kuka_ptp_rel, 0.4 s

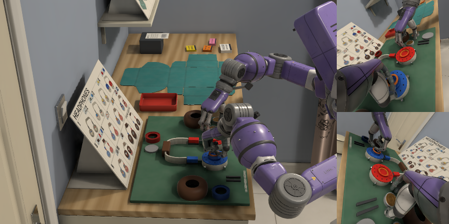R joints 111 58 -67 113 85 -66 9, 522 -147 30, 3 3 -100, 71 71 5, 51, tips 15 14 124, 24 80 125, 6 80 125, -10 40 66. L joints 112 43 -62 112 78 -82 23, 509 75 50, -4 4 -100, -72 69 6, 0, tips 17 -39 107, 19 -53 108, 7 -44 64, -10 -42 58. Torso joints 357. Base. Camera 537 1467 988, 8 -87 -48, -100 -8 -3

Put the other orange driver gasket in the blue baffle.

R: GRIP(51.2)
L: PTP_REL {A1 -0.49, A2 0.50, A3 0.48, A4 -0.01, A5 0.92, A6 0.36, A7 -0.16}
